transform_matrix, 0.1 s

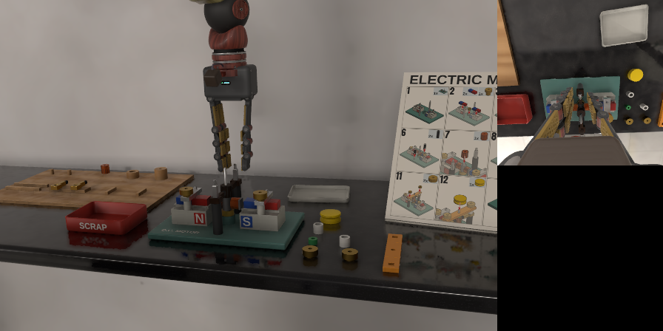R 493 -499 123, 0 0 -100, -28 -96 0, 30. Camera -516 -565 376, 97 4 -26, 3 -100 -5
matrix: 0.960 -0.279 0.000 0.493 -0.279 -0.960 0.003 -0.499 -0.001 -0.003 -1.000 0.123; gripper: 0.030

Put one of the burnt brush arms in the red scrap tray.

matrix: 0.960 -0.279 0.002 0.493 -0.279 -0.960 0.001 -0.499 0.002 -0.001 -1.000 0.100
